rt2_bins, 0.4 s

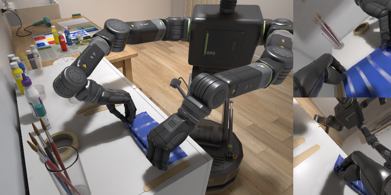R 556 -312 26, 2 26 -96, -71 68 17, 0, tips 14 41 124, 20 54 126, 3 52 126, -14 54 123, -30 55 111. L 696 -171 27, 12 -13 -98, -69 70 -17, 0, tips 13 -40 124, 19 -53 126, 4 -53 125, -14 -53 123, -30 -55 111. Camera 1052 -94 482, -79 -22 -58, -25 97 -4

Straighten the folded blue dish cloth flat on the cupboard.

0 128 128 128 128 128 128 41 127 94 129 128 155 127 129 153 127 129 145 126 131 151 124 128 128 127 128 128 128 41 128 163 129 128 99 127 128 105 127 130 106 126 131 105 124
